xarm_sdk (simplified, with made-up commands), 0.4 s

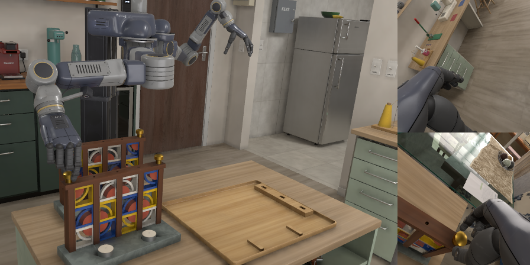R 49 -728 230, 1 0 -100, 71 -71 1, 17, tips 14 25 124, 17 69 126, 7 44 75, -9 40 68, -20 39 61. L 430 382 445, 0 0 -100, -100 0 0, 96, tips 15 12 123, 21 -106 124, 4 -106 125, -13 -107 122, -28 -104 102. Base. Camera 402 -1561 604, -6 96 -28, 99 9 7
right.set_servo_cartesian([49.1, -728.0, 230.0, 179.6, -0.1, 44.9])
right.set_gripper_position(148)
right.move_thumb(14.1, 25.0, 124.5)
right.move_index(16.8, 69.5, 125.5)
right.move_middle(6.7, 44.1, 75.5)
right.move_ring(-9.3, 40.1, 68.2)
right.move_little(-20.4, 38.8, 61.0)
left.set_servo_cartesian([430.1, 382.1, 444.6, 179.8, -0.2, -90.0])
left.set_gripper_position(850)
left.move_thumb(15.1, 12.0, 123.1)
left.move_index(21.1, -105.7, 124.2)
left.move_middle(4.0, -106.2, 125.3)
left.move_ring(-12.5, -106.9, 121.5)
left.move_little(-28.1, -104.4, 102.2)
base.move(0.0, 0.0, 0.0)

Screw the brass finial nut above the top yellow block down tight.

right.set_servo_cartesian([48.9, -727.6, 229.5, 179.6, -0.1, 44.8])
right.set_gripper_position(4)
right.move_thumb(1.5, 37.6, 124.7)
right.move_index(29.8, 57.5, 124.7)
right.move_middle(6.6, 44.2, 75.0)
right.move_ring(-9.4, 40.2, 68.3)
right.move_little(-21.0, 38.8, 60.2)
left.set_servo_cartesian([429.9, 382.1, 444.7, 179.8, -0.2, -90.0])
left.move_thumb(15.0, 12.0, 123.1)
